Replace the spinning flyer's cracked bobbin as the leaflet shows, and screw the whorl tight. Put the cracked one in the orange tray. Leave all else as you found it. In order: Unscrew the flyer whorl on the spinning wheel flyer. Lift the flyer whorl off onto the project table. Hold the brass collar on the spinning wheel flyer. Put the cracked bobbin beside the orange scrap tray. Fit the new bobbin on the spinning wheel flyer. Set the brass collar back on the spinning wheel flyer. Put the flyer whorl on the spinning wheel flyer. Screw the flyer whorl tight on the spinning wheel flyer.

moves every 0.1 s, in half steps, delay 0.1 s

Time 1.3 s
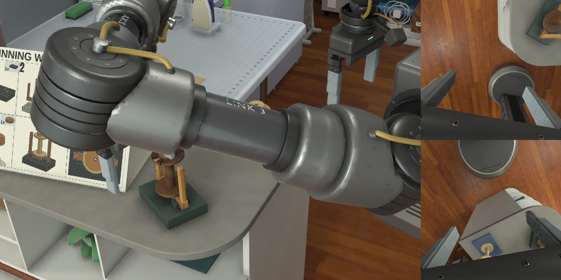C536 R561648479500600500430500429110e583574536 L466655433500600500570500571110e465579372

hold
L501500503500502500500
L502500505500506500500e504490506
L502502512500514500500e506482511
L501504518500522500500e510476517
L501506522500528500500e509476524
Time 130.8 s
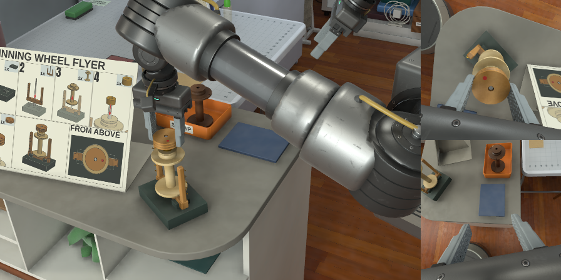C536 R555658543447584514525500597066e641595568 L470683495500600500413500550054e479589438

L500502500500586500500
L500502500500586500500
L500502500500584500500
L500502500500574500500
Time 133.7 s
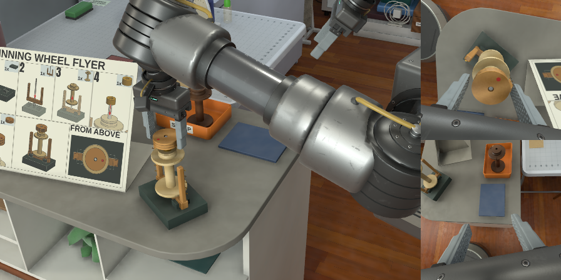C536 R555658543447584514525500597066e641595568 L470683495500600500407500537068e477594437

L501500498500386500500e495512498
L501500498500386500500e498504499
L500500500499386502500e502498501
L500500500500386500500e501502503
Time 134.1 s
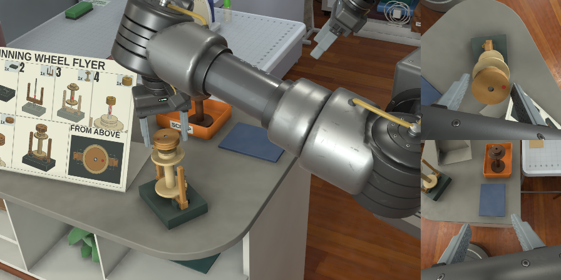C536 R555658543447584514525500597066e641595568 L470683495500600500405500469068e476595436

L500500500500386500500e500500500
L501500498500386500500e500500500
L501500498500384500500e500500500
L500500500500384500500e502496501
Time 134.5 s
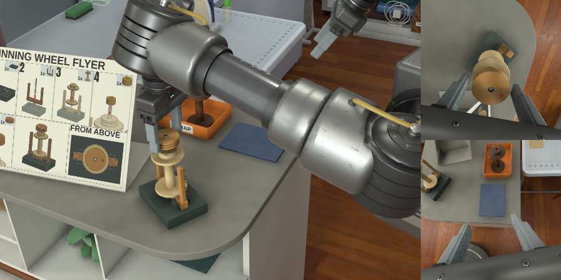C536 R555658543447584514525500597066e641595568 L471684495500600500464500407068e476596436

L500498500500384500500
L500500500500386500500e500500500
L501500498500386500500e498504499
L500500500500386500500e502496501
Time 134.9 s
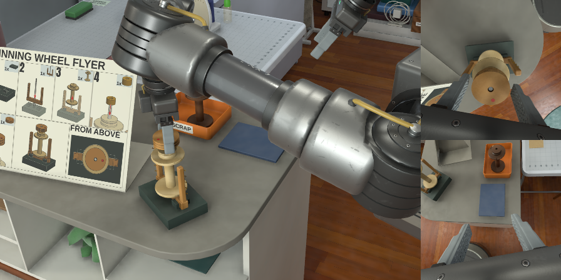C536 R555658543447584514525500597066e641595568 L471683495500600500541500409068e476596436

L500500500500386500500e502496501
L500500500500386500500e502496501
L500498500500384500500e500502500
L500500500500386500500e498506499
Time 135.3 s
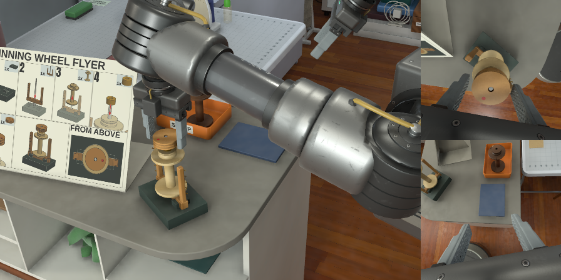C536 R555658543447584514525500597066e641595568 L471683495500600500590500455068e476595436

L500500500500384500500e500500500
L500500500501386498500e500498500
L502500501501386498500e500500500
L501500498500388500500
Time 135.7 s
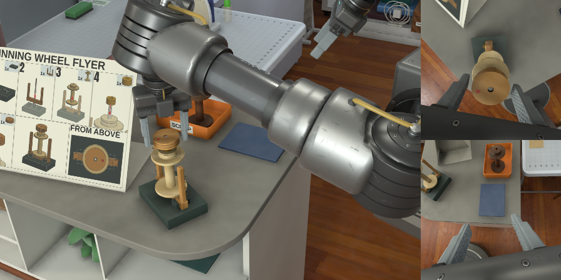C536 R555658543447584514525500597066e641595568 L470684495500600500594500533068e476595436

L501500498500400500500e496514500
L500500500500416500500
L500498500500438500500
L501500498500458500500
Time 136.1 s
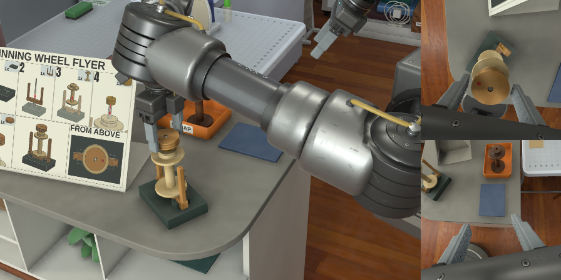C536 R554658543447584514525500597066e641595568 L470683495500600500555500584068e475598436

L500500500500478500500
hold
hold
hold
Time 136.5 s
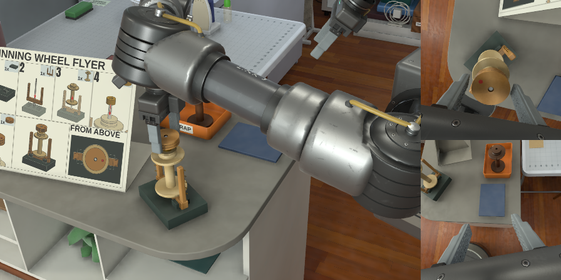C536 R555658543447584514525500597066e641595568 L470684495500600500543500590068e475599436

L500498500500500500460
L500498500500500500460
L500500500500500500460
L500500500500500500460
L500500500500500500490
L500500500500500500490
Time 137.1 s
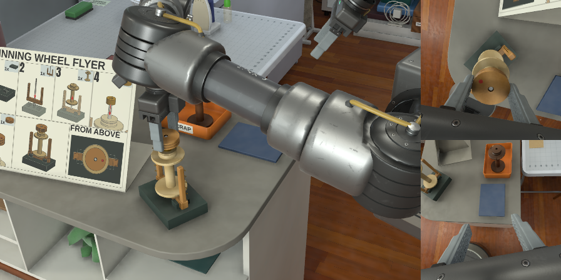C536 R555658543447584514525500597066e641595568 L470683495500600500543500590055e475599436

L500500500500500500490
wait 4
L500500500500512500500
L500500500500526500500
L500500500500546500500
L500500500500564500500e503482497
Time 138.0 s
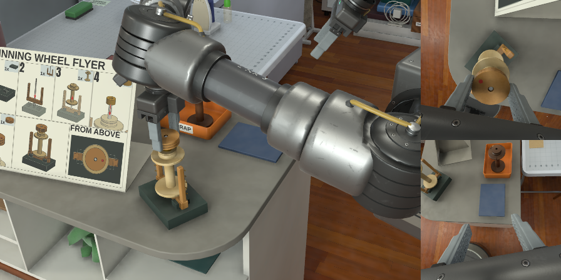C536 R555658543447584514525500597066e641595568 L470683495500600500553500585055e475599436

L500500500500584500500
L500500500500598500500
L500500500500606500500
L500502500500608500500e510474502
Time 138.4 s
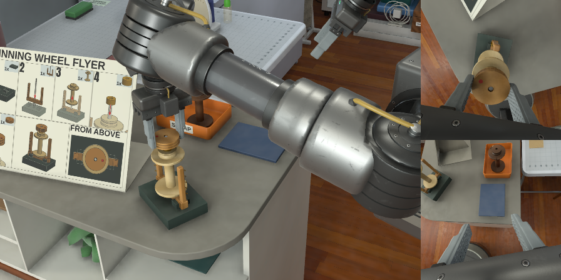C536 R555658543447584514525500597066e641595568 L470683495500600500591500541055e476595437

L500502500500608500500
L500502500500606500500
L500502500500608500500
L500502500500608500500e503492499
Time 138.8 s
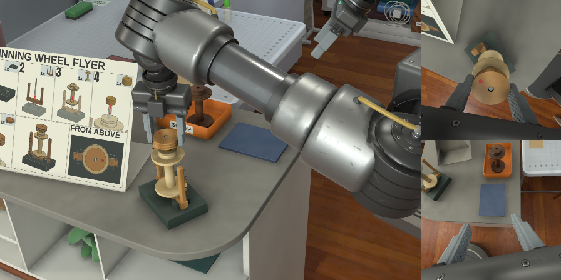C536 R555658543447584514525500597066e641595568 L471683495500600500595500469055e478591437

L500502500500608500500e498502499
L500502500500606500500
L500502500501608498500e500500500
L500502500500608500500e498504499
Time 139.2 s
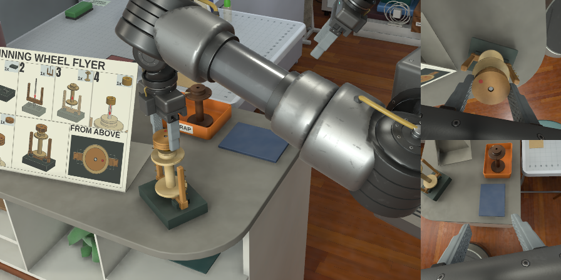C536 R555658543447584514525500597066e641595568 L471684495500600500548500413055e479589438

L500502500500606500500
L500502500500606500500e498504499
L500502500500608500500
L500502500500608500500e498504499
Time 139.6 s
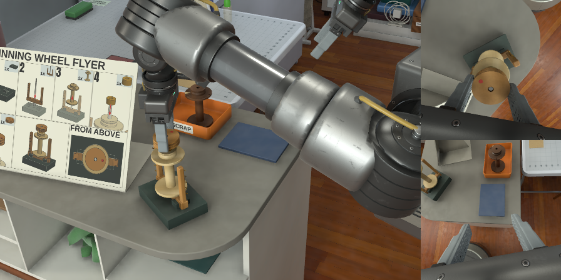C536 R555658543447584514525500597066e641595568 L471684495500600500468500405055e479589437

L500502500500608500500e498504499
L500502500500608500500e498504499
L500502500500608500500e498504499
L500502500500606500500
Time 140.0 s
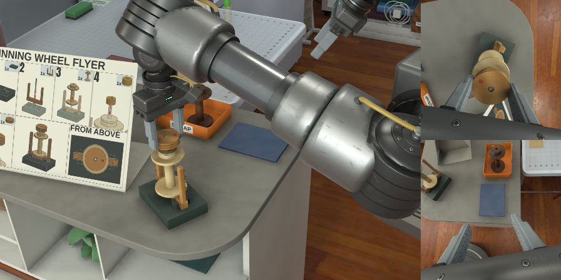C536 R555658543447584514525500597066e641595568 L471684495500600500417500444055e479590437

L500502500500606500500e498502499
L500502500500608500500e496506498
L500502500500606500500
L498502499500608500500e500500500
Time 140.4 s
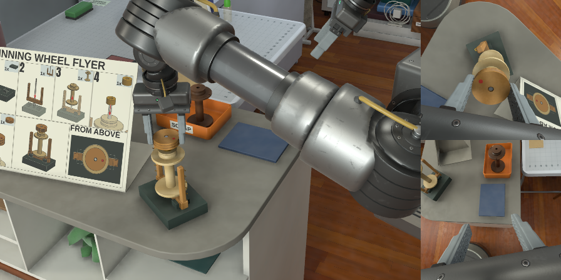C536 R555658543447584514525500597066e641595568 L470684495500600500401500515055e479590437

L500502500500606500500
L500502500500608500500e496506498
L500502500500606500500
L498502499500604500500
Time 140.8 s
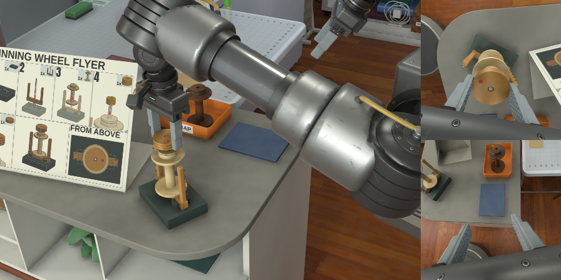C536 R555658543447584514525500597066e641595568 L470684495500600500444500583055e479589438

L498502499500594500500
L500502500500580500500
L500502500500558500500
L500502500500540500500
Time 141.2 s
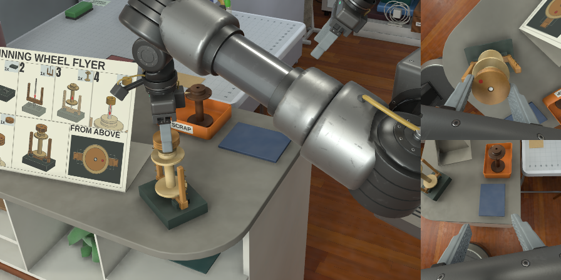C536 R555658543447584514525500597066e641595568 L470684495500600500493500600055e481587438

L500502500500520500500
hold
hold
L500502500500500500514
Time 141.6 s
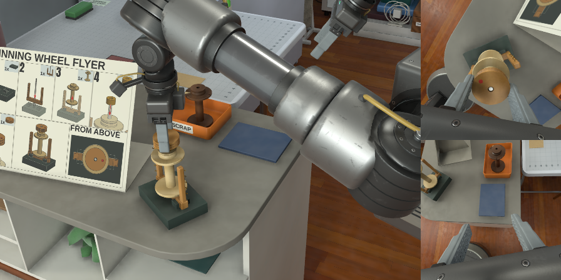C536 R555658543447584514525500597066e641595568 L470684495500600500506500600055e481585439

L500502500500500500513
hold
hold
hold
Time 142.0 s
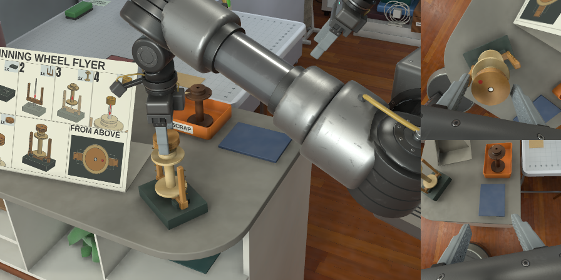C536 R555658543447584514525500597066e641595568 L470684495500600500506500600068e481586439

hold
L500498500500486500500
L500498500500472500500
L500500500500450500500
L501502498500432500500
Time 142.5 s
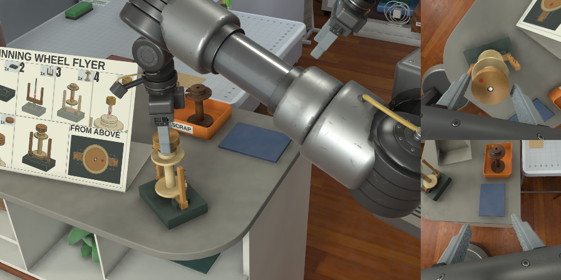C536 R555658543447584514525500597066e641595568 L470684495500600500494500600068e481586439

L500500500500410500500
L498500499500396500500
L500500500500388500500
L500500500500386500500
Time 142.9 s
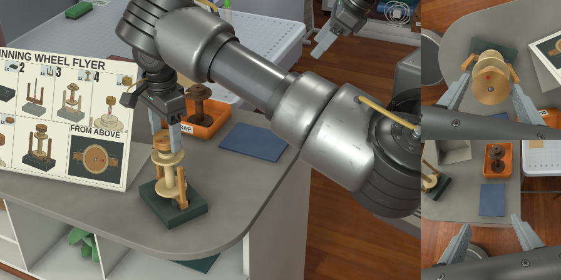C536 R555658543447584514525500597066e641595568 L470684495500600500428500570068e478591437

L500500500500386500500
L500500500500386500500
L501500498499386502500e495514498
L501500498499386502500e498506499
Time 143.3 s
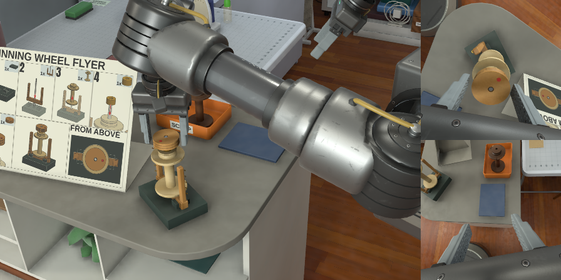C536 R555658543447584514525500597066e641595568 L470684495500600500400500508068e476595437

L500500500500384500500e500500500
L500500500500386500500
L500498500500386500500e500500500
L500500500500386500500e501496498
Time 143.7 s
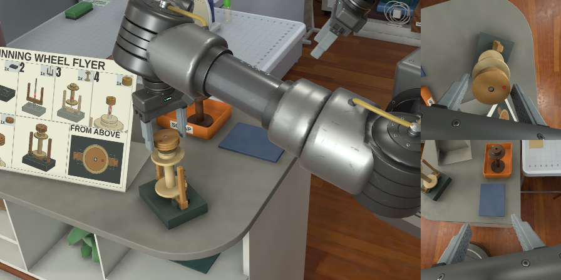C536 R555658543447584514525500597066e641595568 L471684495500600500424500435068e476596436

L500498500500386500500e503490499
L502500501500384500500e502496501
L500500500500384500500
L500500500500386500500e498504499
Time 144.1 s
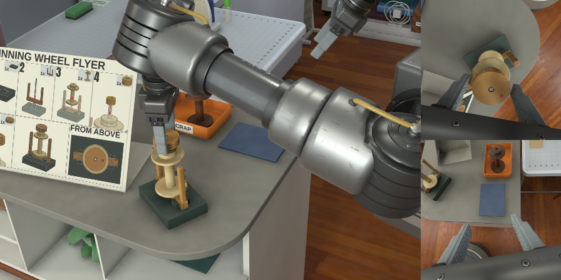C536 R555658543447584514525500597066e641595568 L471684495500600500503500400068e476596436

L499500497500386500500e500500500
L500500500500386500500e502496501
L503500499500384500500e500500500
L500500500500384500500e500500500
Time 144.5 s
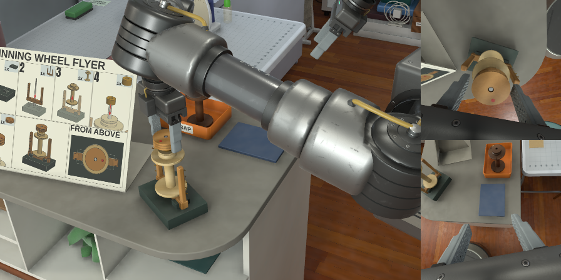C536 R555658543447584514525500597066e641595568 L471684495500600500566500425068e476596436

L500500500500386500500e500502500
L500500500500386500500e500500500
L500500500500386500500e502496501
L500500500500386500500e502496501
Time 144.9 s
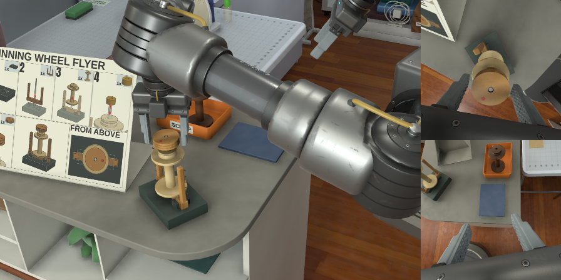C536 R554658543447584514525500597066e641595568 L470684495500600500600500504068e476596436

L500500500500386500500e502498501
L500498500500386500500
L501500498500398500500e495514498
L501500498501416498500
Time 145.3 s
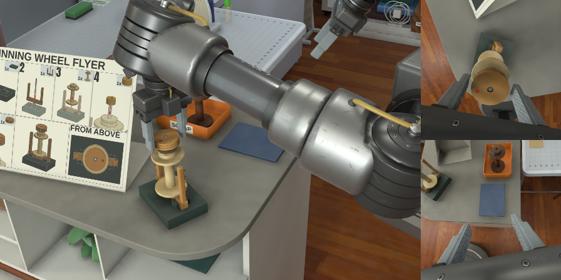C536 R555658543447584514525500597066e641595568 L470684495500600500570500572068e476597437

L498500499500438500500
L498500499500458500500
L502500501500478500500
L500498500
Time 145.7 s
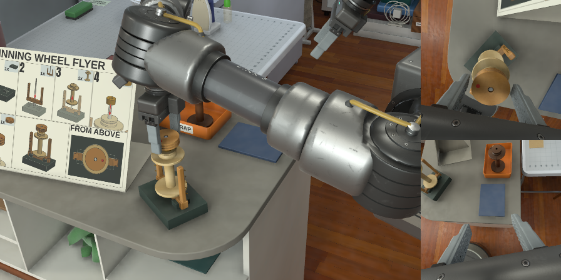C536 R555658543447584514525500597066e641595568 L470684495500600500544500590068e475599436

hold
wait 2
L500500500500500500460
L500500500500500500460
L500500500500500500460
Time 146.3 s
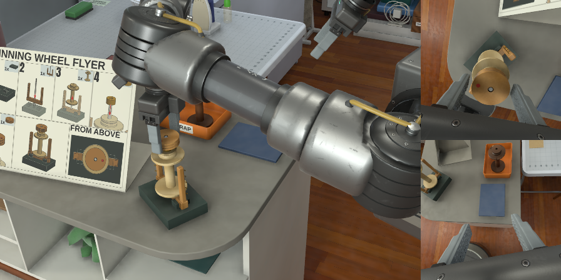C536 R555658543447584514525500597066e641595568 L470684495500600500542500591067e475599436

L500500500500500500460
L500500500500500500490
L500500500500500500490
L500500500500500500490
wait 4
L500500500500512500500
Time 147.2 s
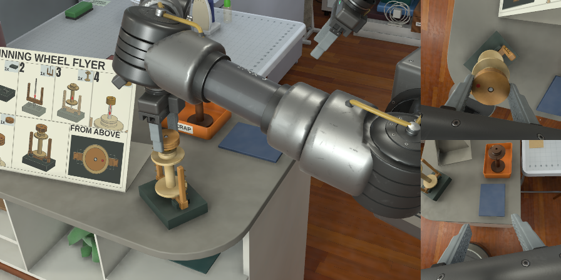C536 R555658543447584514525500597066e641595568 L470684495500600500542500591054e475599436

L500500500500526500500
L503500499500548500500e504482500
L503500499500564500500
L501500498500584500500
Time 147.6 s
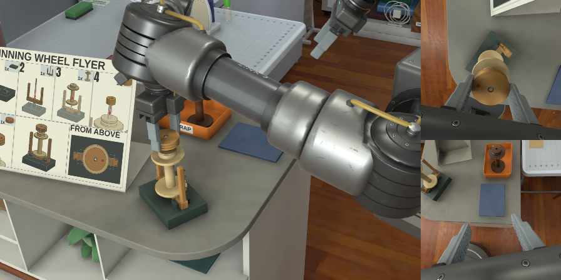C536 R555658543447584514525500597066e641595568 L470684495500600500562500579054e476598436

L500500500500598500500
L500500500500606500500
L500500500500608500500e511476505
L500500500500606500500
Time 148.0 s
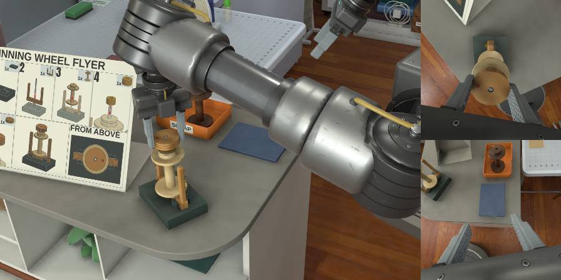C536 R555658543447584514525500597066e641595568 L470684495500600500597500523054e477594437

L500500500500606500500
L500500500500606500500e504488500
L500500500500608500500e499498497
L500500500500606500500
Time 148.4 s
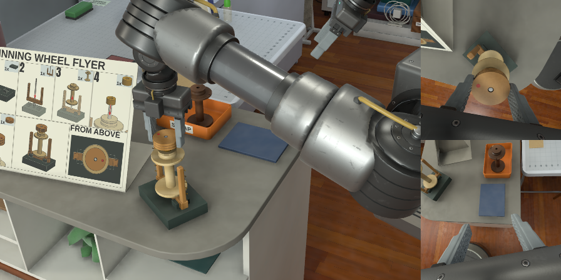C536 R555658543447584514525500597066e641595568 L471684495500600500582500443054e479590438

L500500500500606500500e498502499
L500500500500608500500
L500500500500608500500e499500497
L500500500500608500500
